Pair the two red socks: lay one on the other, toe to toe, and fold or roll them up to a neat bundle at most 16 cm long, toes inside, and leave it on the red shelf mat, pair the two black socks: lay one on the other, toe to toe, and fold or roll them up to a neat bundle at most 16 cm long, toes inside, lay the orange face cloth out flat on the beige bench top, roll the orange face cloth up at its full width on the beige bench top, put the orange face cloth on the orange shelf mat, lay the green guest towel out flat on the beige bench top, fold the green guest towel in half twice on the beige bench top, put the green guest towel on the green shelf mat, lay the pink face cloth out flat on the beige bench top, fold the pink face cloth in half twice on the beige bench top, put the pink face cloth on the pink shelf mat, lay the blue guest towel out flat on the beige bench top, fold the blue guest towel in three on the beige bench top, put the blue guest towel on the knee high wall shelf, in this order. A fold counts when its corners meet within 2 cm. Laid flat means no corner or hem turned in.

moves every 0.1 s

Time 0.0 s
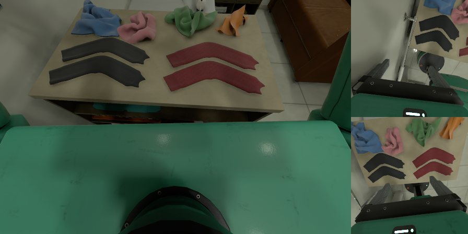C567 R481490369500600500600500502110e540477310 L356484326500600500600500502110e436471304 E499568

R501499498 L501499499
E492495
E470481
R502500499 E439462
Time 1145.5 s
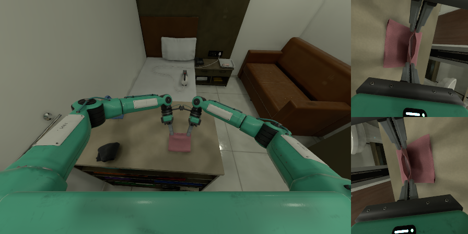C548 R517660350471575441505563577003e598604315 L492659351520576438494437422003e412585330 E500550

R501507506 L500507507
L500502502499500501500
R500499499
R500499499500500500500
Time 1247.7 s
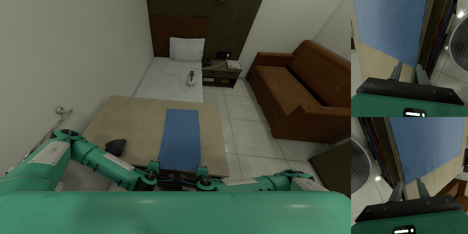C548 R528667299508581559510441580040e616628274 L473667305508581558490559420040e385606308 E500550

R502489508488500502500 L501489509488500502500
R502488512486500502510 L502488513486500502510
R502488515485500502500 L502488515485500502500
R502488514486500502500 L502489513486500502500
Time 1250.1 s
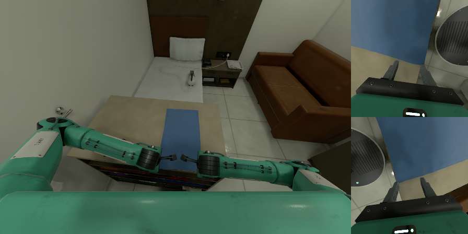C548 R529660306504594534512466593060e618623281 L474660312504594534488534407060e382593314 E500550

R498499500 L498499498500499500500 B500500498
R495499501500499500500 L495499498500498500500 B500500494
R493499502500497500500 L493500497500498500500 B500500489
R491499502500497500500e494499508 L491500496500497500500 B500500485
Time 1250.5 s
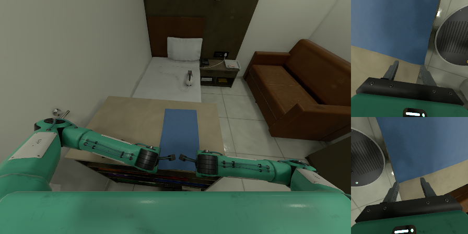C548 R528660307504594534510466594060e617623282 L472660312504594534490534406060e381593313 E500550

R489500502500497500500e492500509 L489499496500496500500 B500500482
R488500503500496500500 L487499496500496500500 B500500480
R488499503500496500500 L487500495500496500500 B500500480
R488499502500496500500 L488499495501496500500 B500500481
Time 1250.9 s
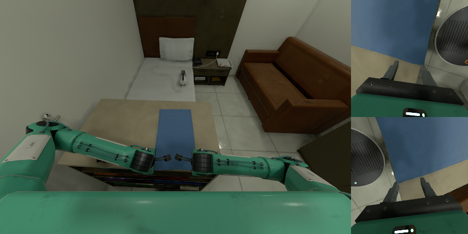C548 R522660309502594534504466594060e612624286 L466660310502594534496534406060e376593309 E500550

R490500502500496500500 L490499495501497500500 B500500483
R492499501 L491500496500498500500 B500500485
R494499500501498500500 L494500497500498500500 B500500489
R496499500 L497499498 B500500494
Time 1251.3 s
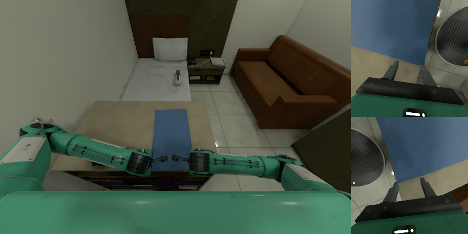C548 R519660310501594534500466594060e610625288 L463660309501594534499534406060e373593307 E500550

hold
hold
R500509493508500500500 L500509493508500500503
R501519486516500500500 L501518486516500500496
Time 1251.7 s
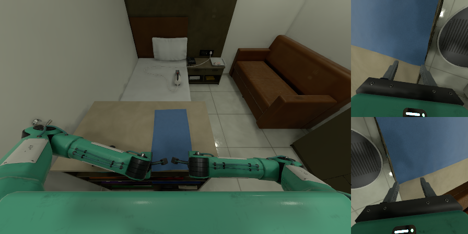C548 R519663308501591541500459591060e610625286 L463663307500591541500541409062e374595305 E500550

R501523482519500500500 L502522482519500500500
R501522484518500501500 L502521483518500500500
R501524491516500501500 L501523489516499500500e514527491
R500524497514500500500 L501523495514500500500e513521493
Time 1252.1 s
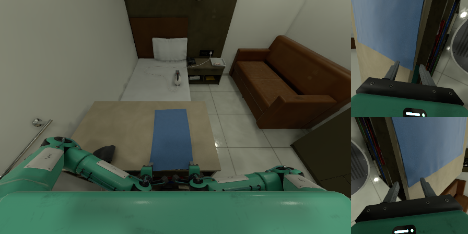C548 R519673304500578563501437578060e611630278 L464673302500578563500563422056e379609301 E500550

R500518499509500500500 L501517498509500500500e508513495
R500509499 L500509499503500500503
R500505499 L500506499
R500504500 L500505499500500500495
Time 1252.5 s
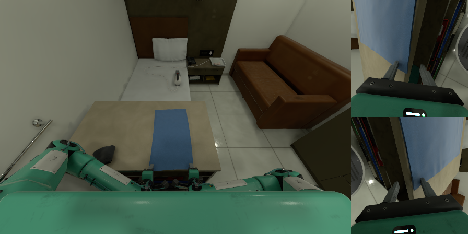C548 R519678303500574567501433574060e611631275 L464678302500574567500567426059e381613300 E500550

R500503500
hold
R500501499
L500501499
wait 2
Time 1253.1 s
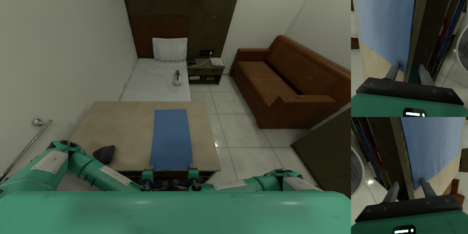C548 R519678303500574568501432574060e611632275 L464678302500574568500568426054e381613299 E500550

R499501497499500500503 L499500497
R499500494499500500497 L499500496
R498500492 L498501495
R498501491 L498501494
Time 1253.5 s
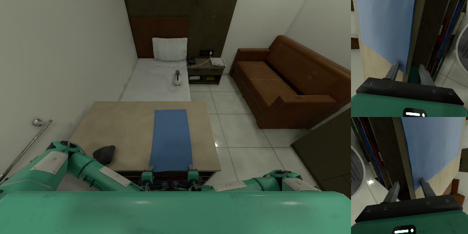C548 R518678301500574568501432574058e610632274 L463678301500574568500568426054e381613299 E500550

R499500491 L498500493
R499500490499500500496 L498501494
R498500490 L498501494
R498501491 L497500494e495503492
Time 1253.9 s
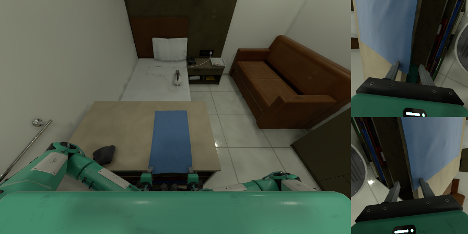C548 R518678299500574568501432574055e609634273 L463678299500574568500568426054e380614298 E500550

R499501494 Le495503493
hold
hold
hold
R500496504e499496508 L500497502
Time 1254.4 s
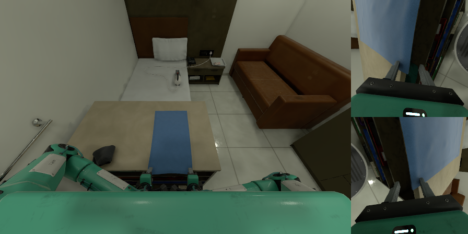C548 R517677297500574568501432574055e609634273 L462677298500574567500567426054e379614296 E500550

R499492511499500499491e500494511 L500493507499500500492
R499491516e500494511 L500491512
R500491515500500500479 L500490514500500500472
R501491506 L500491506
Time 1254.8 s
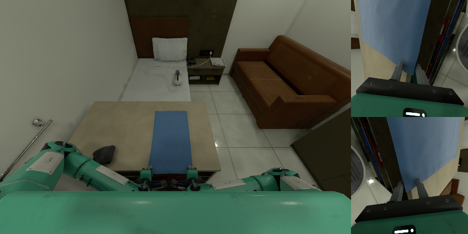C548 R517675303501574567500433574026e609632277 L462675303500574567500567426026e378611298 E500550

R501492496500500500486 L501493497500500500490
R500495492 L500495492500500500490
R500496494500500500494 L500496493500500500492
R500499494500500500488 L500499495500500500492
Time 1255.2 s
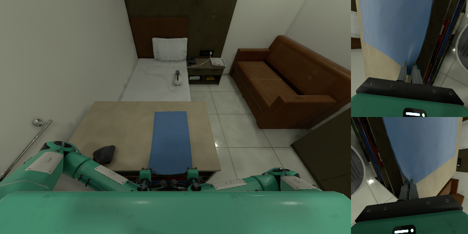C548 R517672302501574567500433574004e609632276 L462672301500575567500567425014e378612298 E500550

R500500495 L500500496500500500493
L500500497501500500493
L500500498501500500494
hold
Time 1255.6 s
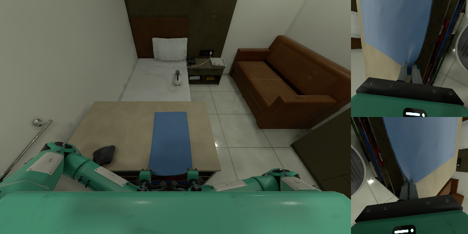C548 R517672301501574567500433574003e609633276 L462673300501574567500567426013e378612297 E500550

hold
hold
hold
hold
hold
L501499499
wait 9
L501501501500500500514
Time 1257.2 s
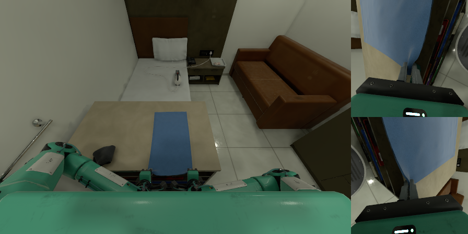C548 R517672301501574567501433574003e609633276 L462673300500574567500567426013e378612297 E500550

L501501502500500500515
L500501502
L500502502500500500514
L500503502
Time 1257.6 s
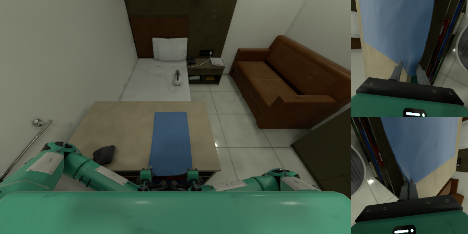C548 R517672301501574567501433574003e609633276 L462674301500574567500567426042e378612297 E500550

L500504503500500500514
L500505504
L500505504
L500503502
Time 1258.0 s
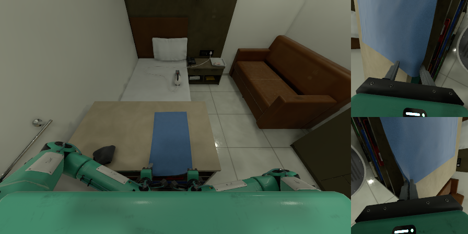C548 R517672301501574567501433574003e609633276 L462676303500574567500567426056e378612297 E500550

hold
hold
L500502497506500500516
L500504495512500500526e505515489
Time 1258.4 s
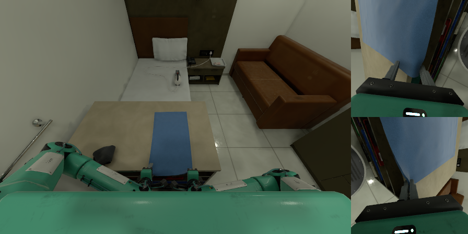C548 R517672301501574567501433574003e609633276 L462676304500573568500568427056e379613297 E500550

L501503497514500500500e502519482
L501502501513500500500e499517481
L500502502508500500500e499510488
hold
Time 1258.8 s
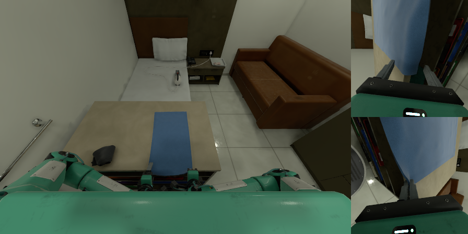C548 R517672301501574567501433574003e609633276 L463678303500559581500581441082e379620290 E500550

hold
L500499499
hold
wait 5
L500498502500500500496
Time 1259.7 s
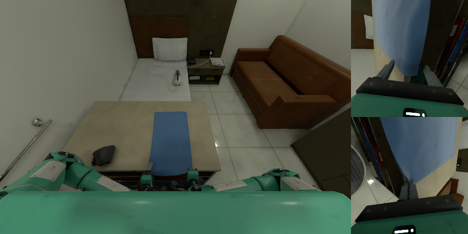C548 R517672301501574567501433574003e609633276 L462678303500559581500581441082e379620290 E500550

L500498505500500500492
L500497506
L500497505501500500495
L500497501
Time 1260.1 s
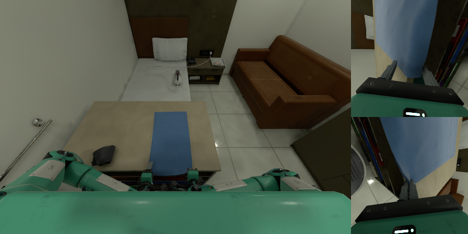C548 R517672301501574567501433574003e609633276 L462677306501559581500581441069e378618291 E500550

L500497498500500500495
L500497496
L500497496500500500495
L500497496
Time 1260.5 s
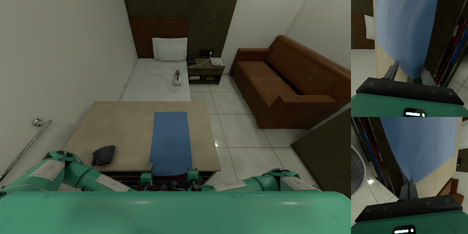C548 R517672301501574567501433574003e609633276 L462676305501559581500581441059e378619290 E500550

L500497495500500500495e498503493
L500497494e498504492
L500497494500500500494
L500497495
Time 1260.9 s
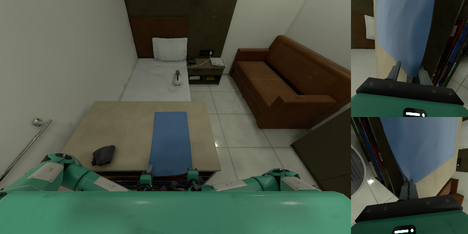C548 R517672301501574567501433574003e609633276 L462675303501559581500581441048e377620288 E500550

L500497496500500500494
L500496496e499502495
L500496495501500500494e498503492
L501497495500500500500e499502494
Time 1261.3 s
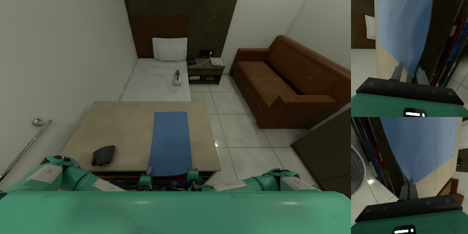C548 R517672301501574567500433574003e609633276 L462674301501559581500581441036e377621286 E500550

L501497497499500500494
L501496498
L500496498499500500493
L500497498
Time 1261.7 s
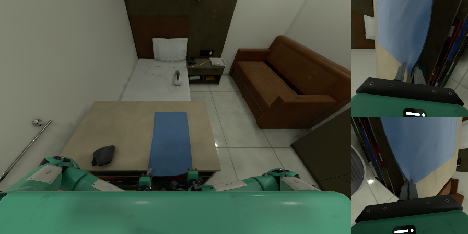C548 R517672301501574567501433574003e609633276 L462673300501560580500580440023e376621286 E500550

L500498498499500500493
hold
L500498498499500500493
L500498499498500500500
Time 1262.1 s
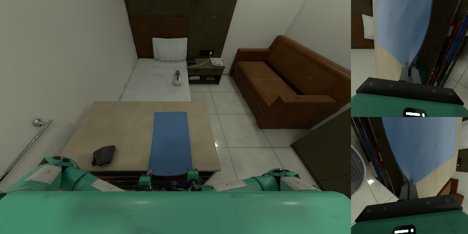C548 R517672301501574567501433574003e609633276 L462672300501562579500579438008e376621286 E500550

L500499499498500500495
L500500499498500500500
L500501498498500500500
hold
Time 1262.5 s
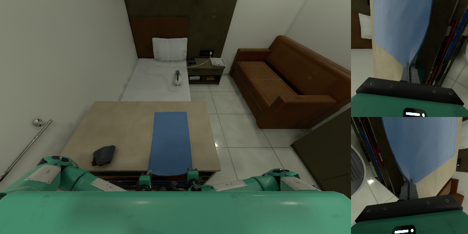C548 R517672301501574567501433574003e609633276 L462672300501564577500577436003e376620286 E500550

L500500499
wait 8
R500496502 L500494502493500501500
R500490504 L500489505486500501500
R500486507497500500500 L500485507485500500500
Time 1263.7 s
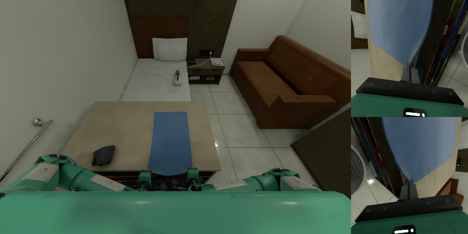C548 R517670302501574567500433574003e609632277 L462670301500571570499570429003e374617287 E500550

R501484508492500500500 L500484508487500500500
R501484508488500500500 L501483508487500500500
R500484507487500500500 L501483508487500500500e496483514
R500484507488500500500 L500484507488500500500e496482514
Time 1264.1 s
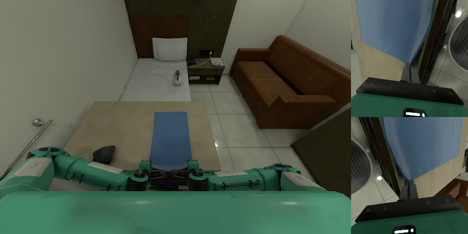C548 R517665305501582557500443582003e609630281 L462664304500582557499557418003e372611292 E500550

R500483508488500500500 L500484508488500500500e496482513
R500484512487500500500 L500484511487500500500e496482513
R500484515487500500500 L500485514487500500500e496481513
R499485517487500500500 L500485516487500500500
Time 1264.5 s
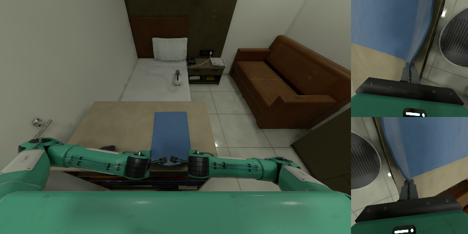C548 R517657310500592538500462592003e607627287 L462656310500592538499538408003e370603298 E500550

R499484517487500500500 L500485516487500500500
R500484517487500500500e495488519 L500485516487500500500
R500485517487500500500e497482524 L500485516486500500500
R500489519486500500500e499478526 L500488519486500500500
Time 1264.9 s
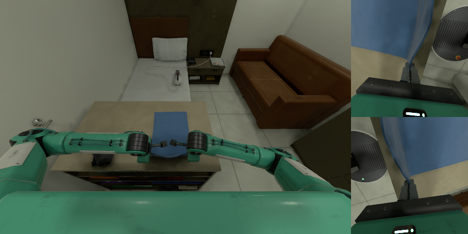C548 R517650318500598520500480598003e605622296 L462650317500598519499519402003e370595302 E500550

R501492522485500500500e499476526 L500492522485500500500
R501494523484500500500e499475525 L499495522484499500500
R500494523484500500500e497475524 L499495522484499500500
R499494522484500500500e495476522 L500494522485500500500
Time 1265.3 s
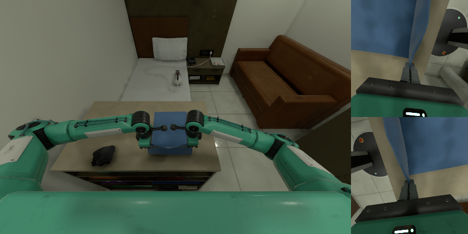C548 R517648328501600496500504600003e605611306 L462648327500600496500496400003e372591307 E500550

R499495522485500500500e494476521 L501494521485500500500
R500500523486500501500e493479519 L501499522486500500500
R500504524486500501500e490481518 L500505524486500500500
R500506525486501500500e486483518 L499507524486500500500
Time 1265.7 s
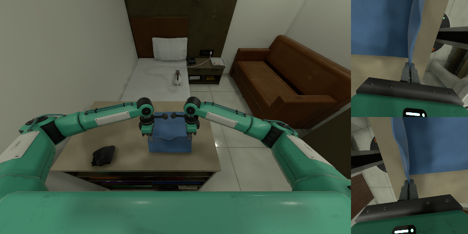C548 R517648338500597474500526597003e601602315 L462648337500597474500474403003e378590312 E500550

R500507525487501500500e482490515 L500507524487500500500
R499507524487500500500e478493514 L500507524487500500500
R500508524486500500500e476489516 L500507523487500500500
R501512525487500500500e471492515 L500513523487500500500
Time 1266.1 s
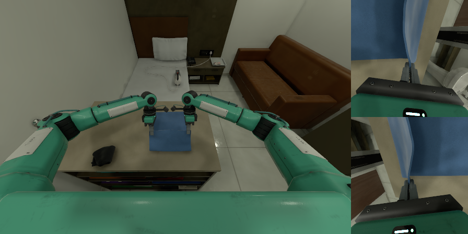C548 R517651349500589454501546589003e593597321 L462651348500589454500454411003e387591317 E500550

R501519525487500500500e465500512 L500520524487500501500
R500523524487500500500 L500522525487500501500
R500521522488500500500 L500521523488500500500
R500512513493500500500 L500512513493500500500
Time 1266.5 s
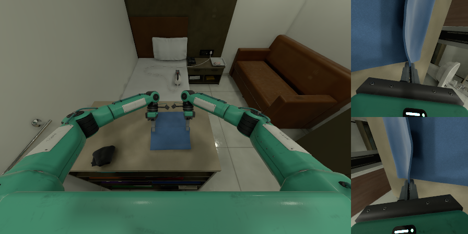C548 R517660360499578437500563578003e577598325 L462660358501578437500437422003e403595323 E500550

hold
R501499497
R501499497 L500499498
hold
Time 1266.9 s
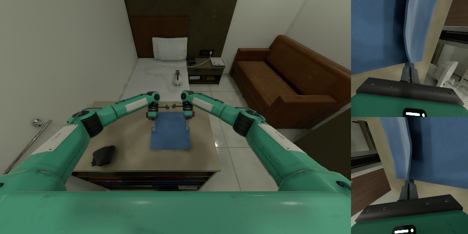C548 R517661362499577436500564577003e575598326 L462661359500577436500436423003e405596324 E500550

hold
hold
R501499498
hold
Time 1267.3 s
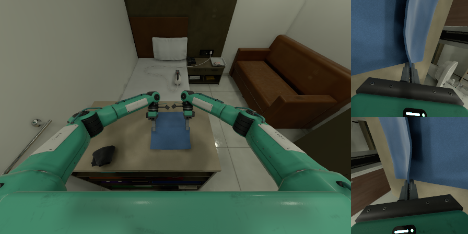C548 R517661361500577436500564577003e575598325 L462661359500577436500436423003e405596323 E500550

hold
hold
R501504502498500500500 L500504501498500500500
R501509504496500500500 L499508503496500500500
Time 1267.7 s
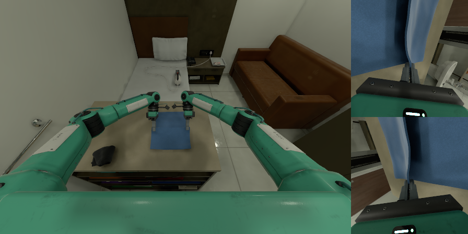C548 R517663362499576435500565576003e573598326 L462663360500576435500435424003e406596324 E500550

R501511505496499500500 L499510504496500500500
R501510505497499500500 L499510504497500500500
R501508503498500499500 L499509502498501500500
R501507501498500499500 L500508500498501500500
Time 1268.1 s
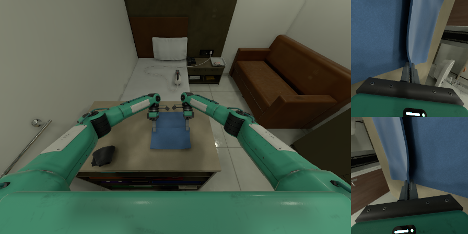C548 R517667364500573431500569573003e565599326 L462667362500573431499431427003e413598324 E500550

R501507500498500500500 L500507499498500501500
R500507500498500500500 L500506500498500501500
R500504499 L500503500
hold
